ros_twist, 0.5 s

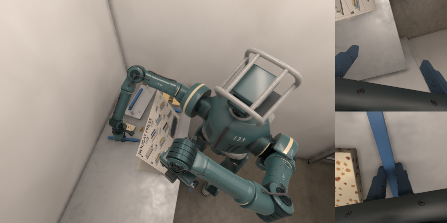R 381 -493 15, 0 0 -100, 81 58 0, 18. L 415 -28 455, 0 0 -100, 0 100 0, 110. Base. Camera 549 47 1073, -41 -37 -83, -67 74 0

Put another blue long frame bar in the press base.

right_twist: {linear: {x: -0.002, y: -0.002, z: 0.062}, angular: {x: 0.00, y: 0.00, z: -0.03}}
right_gripper: {position: 0.000}
left_twist: {linear: {x: 0.000, y: 0.000, z: 0.000}, angular: {x: 0.00, y: 0.00, z: 0.00}}
left_gripper: {position: 0.110}
cmd_vel: {linear: {x: 0.000, y: 0.000}, angular: {z: 0.000}}
